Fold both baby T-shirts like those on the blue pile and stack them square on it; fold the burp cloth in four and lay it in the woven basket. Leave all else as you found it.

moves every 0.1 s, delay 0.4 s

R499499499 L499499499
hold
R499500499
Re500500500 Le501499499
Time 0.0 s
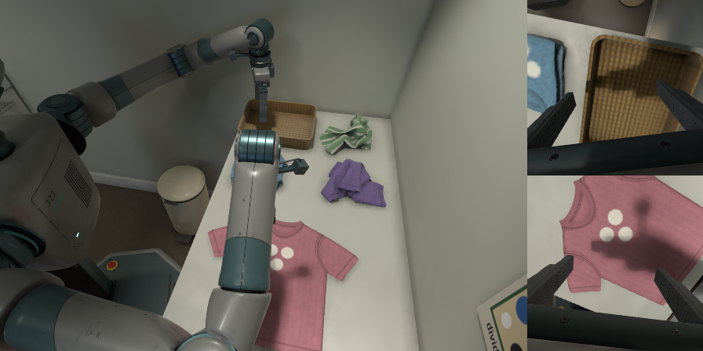C548 R494660347500600500513500401128e476628272 L493665479500600500487500599128e421632508

hold
Re500498499 L499499499e501496499
Re500497499 Le499495500
Re499496498 Le500493500
R499500499e499496498 Le498493501
Re499496498 Le499492500
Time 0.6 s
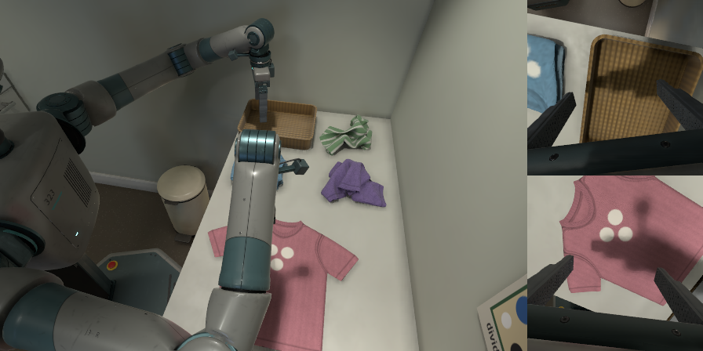C548 R494660348500600500513500401128e476628272 L493665479500600500487500599128e421632508

Re499494498 Le499491500
Re499494497 Le498490500
Re498493497 Le498490500
Re498492497 Le498488500
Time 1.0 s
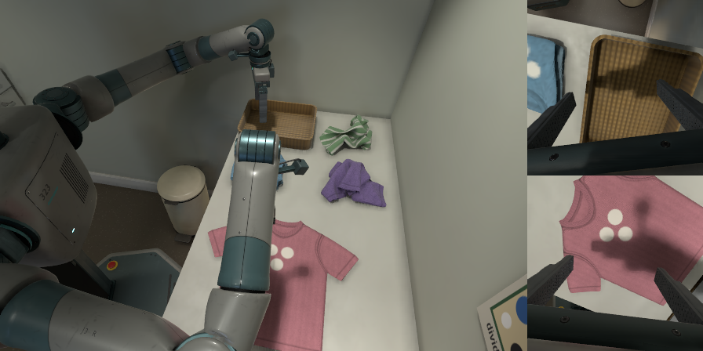C548 R494660347500600500513500401128e476626272 L493665479500600500487500599128e420629508

Re498492497 Le498488500
Re498492498 Le498488500
Re498492498 Le498488500
Re498492498 Le499488499
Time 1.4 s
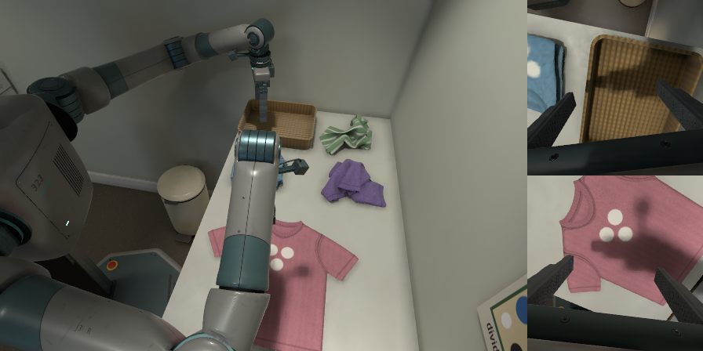C548 R494660347500600500513500401128e476624271 L493665479500600500487500599128e418626509

Re497492498 L499499499e499489499
Re497491498 Le499488499
Re497491498 Le499487499
R499500499e497491498 Le499487499
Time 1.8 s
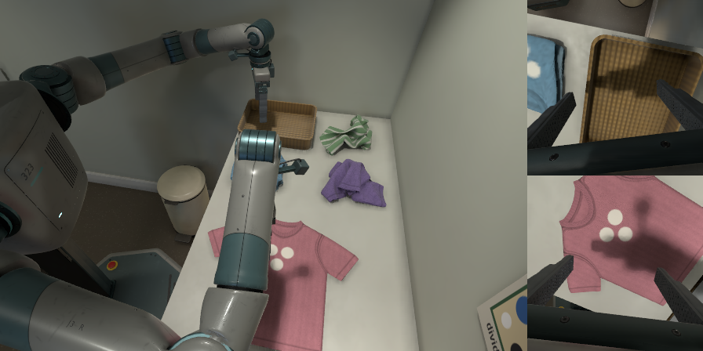C548 R494660348500600500513500401128e475620269 L493665479500600500487500599128e417621510

Re497491498 Le499488498
Re496491498 Le499487498
Re496490499 Le499486498
Re496489499 Le499485498
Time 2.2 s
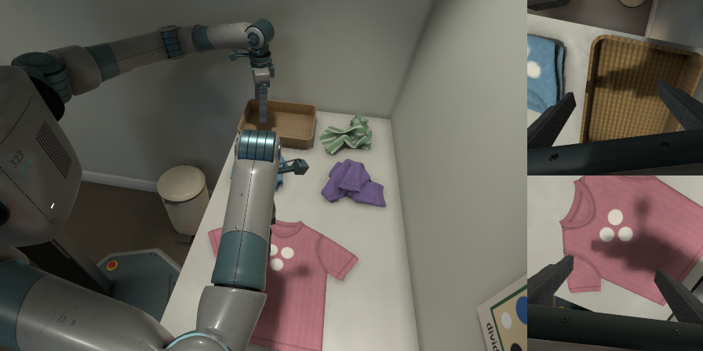C548 R494660348500600500513500401128e474617269 L493665479500600500487500599128e416616510

R499499499e496488499 Le500485498
Re496489499 Le500486497
Re496489499 Le500486497
Re496489499 Le500486497
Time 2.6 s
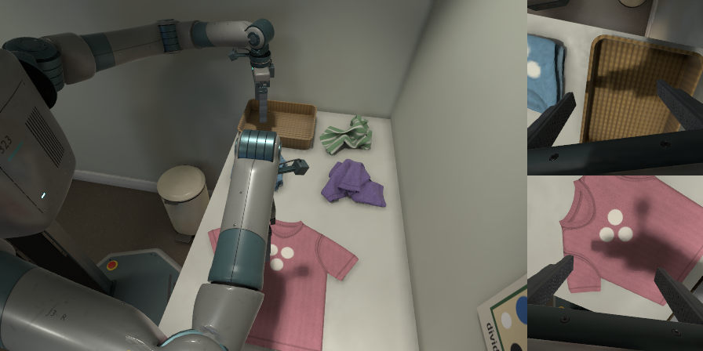C548 R494660348500600500513500401128e472613268 L493665479500600500487500599128e415611510

Re496489500 Le501486497
Re496489500 L499498499e501487496
Re496490500 Le501488496
R499498499e497491500 Le501490497
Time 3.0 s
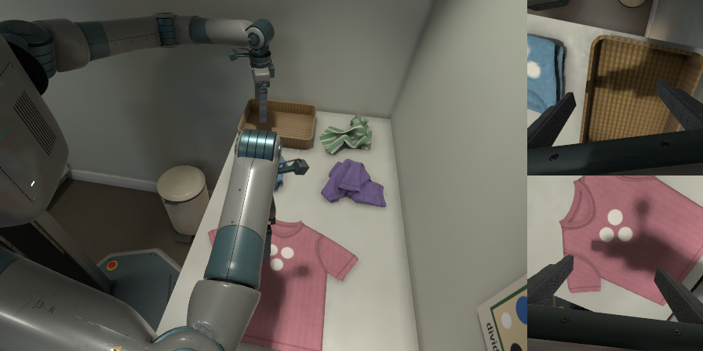C548 R494660348500600500513500401128e471609267 L493665479499600500487500599128e414606509

R499498499e498493500 Le502492497
Re498494501 Le502493497
hold
Re499496501 Le502496497
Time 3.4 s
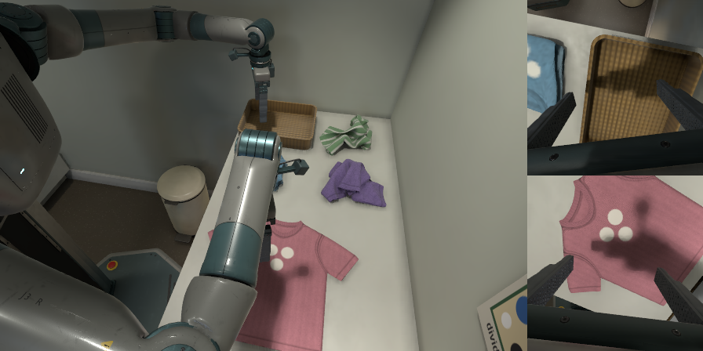C548 R494660347500600500513500401128e469605267 L493665479499600500487500599128e413600509

hold
L499497499
hold
hold
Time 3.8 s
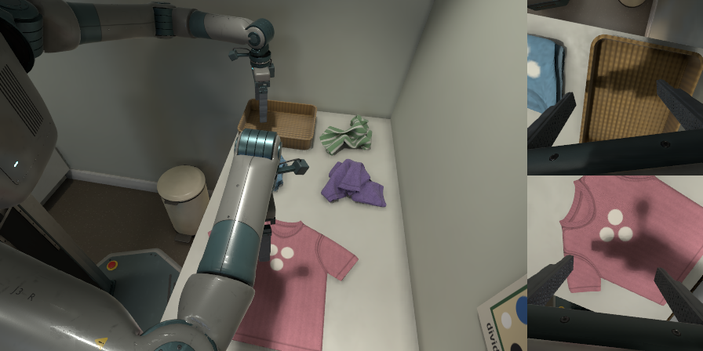C548 R494660348500600500513500401128e469602267 L493665479500600500487500599128e413597508

hold
B502502494
B505508480
B510515463
B515520449
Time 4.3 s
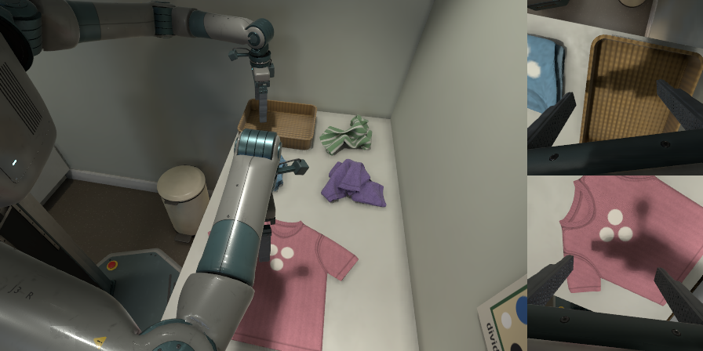C548 R494660348500600500513500401128e468602267 L493665479500600500487500599128e413597508

B518524440
B519525436
B518524437
B516521444
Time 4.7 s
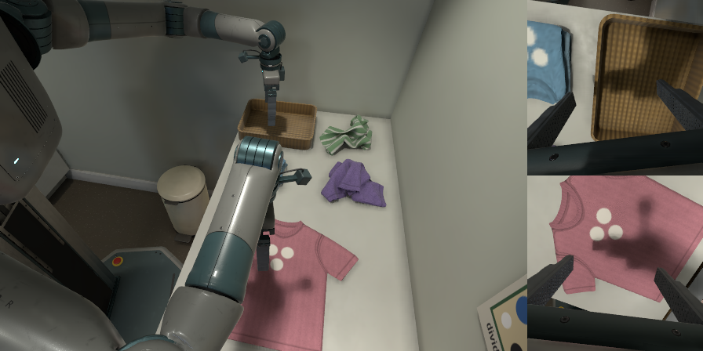C548 R495660340500600500505500400128e464602263 L504664472500600500495500600128e423597508

B512516457
B507510473
hold
hold
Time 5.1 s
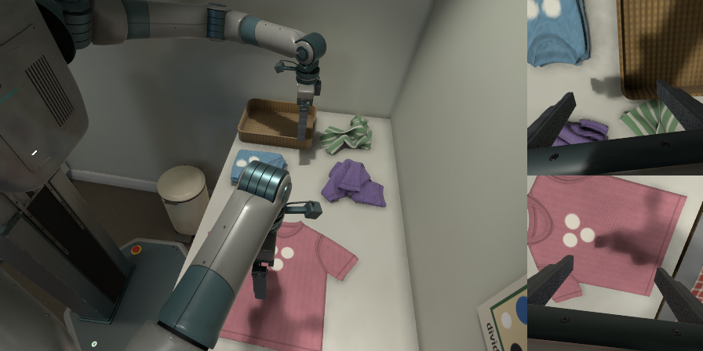C548 R496660325500600500486500401128e452602254 L530665452499600500514500599128e457597502

hold
hold
hold
L500500499
